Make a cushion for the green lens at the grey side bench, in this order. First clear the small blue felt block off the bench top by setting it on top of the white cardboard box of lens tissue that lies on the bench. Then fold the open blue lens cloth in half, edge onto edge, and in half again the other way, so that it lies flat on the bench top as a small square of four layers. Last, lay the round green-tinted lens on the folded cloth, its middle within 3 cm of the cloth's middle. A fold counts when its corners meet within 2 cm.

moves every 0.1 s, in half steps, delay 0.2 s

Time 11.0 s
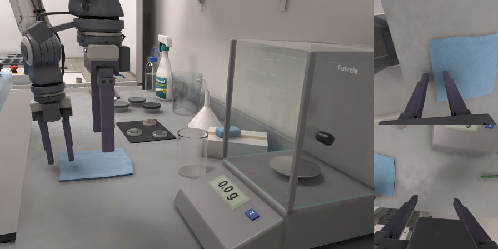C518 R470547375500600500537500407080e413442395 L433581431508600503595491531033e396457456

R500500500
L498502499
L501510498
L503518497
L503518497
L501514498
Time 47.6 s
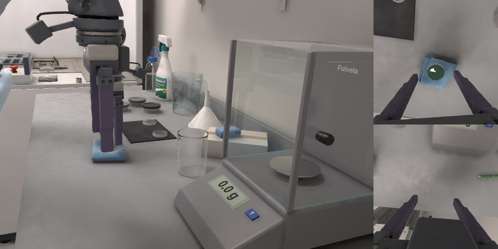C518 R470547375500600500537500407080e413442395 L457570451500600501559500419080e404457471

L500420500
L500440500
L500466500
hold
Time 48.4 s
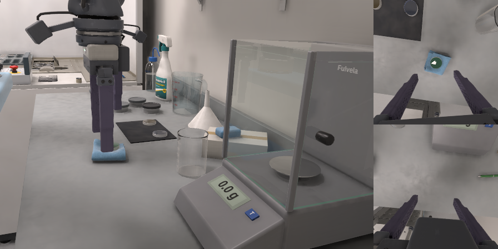C518 R470546375500600500537500407080e413442395 L457552451500600501559501419080e397452473

hold
hold
hold
hold
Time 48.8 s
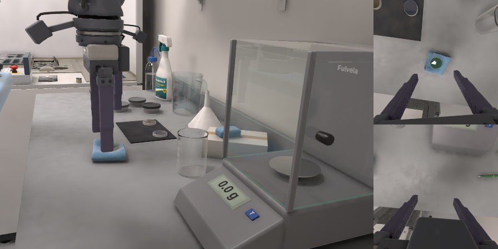C518 R470546375500600500537500407080e413442395 L457552451500600501559501419080e397452473

hold
hold
hold
hold
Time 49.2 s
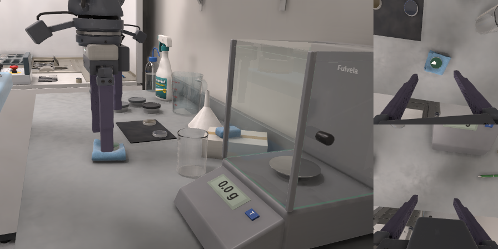C518 R470546375500600500537500407080e413442395 L457552451500600501559501419080e397452473

done
